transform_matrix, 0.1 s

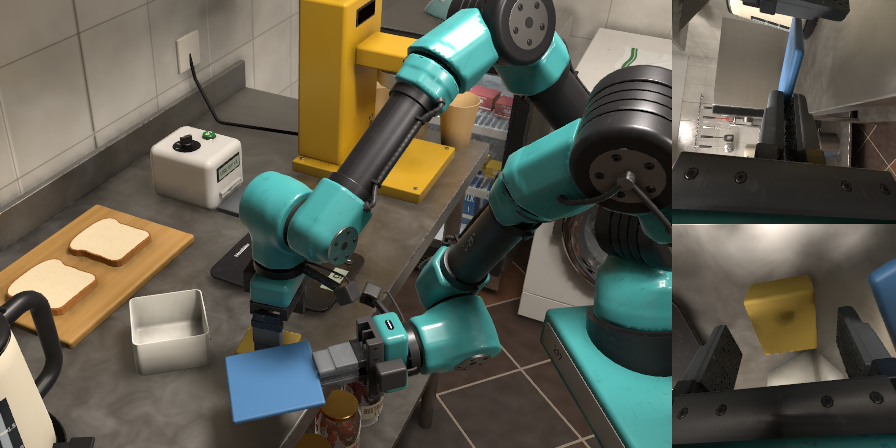R 642 -79 81, 0 0 -100, 44 90 1, 86. L 600 38 105, 99 11 -7, -7 -1 -100, 6. Camera 732 737 794, -16 -82 -55, -98 17 3
right matrix: -0.900 0.436 0.003 0.642 0.436 0.900 0.005 -0.079 -0.001 0.006 -1.000 0.081; gripper: 0.086
left matrix: 0.106 -0.072 0.992 0.600 -0.994 -0.010 0.106 0.038 0.002 -0.997 -0.072 0.105; gripper: 0.006

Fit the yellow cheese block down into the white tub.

right matrix: -0.900 0.436 0.003 0.652 0.436 0.900 0.006 -0.086 0.000 0.006 -1.000 0.062; gripper: 0.090
left matrix: 0.106 -0.072 0.992 0.600 -0.994 -0.009 0.106 0.038 0.002 -0.997 -0.072 0.105; gripper: 0.001
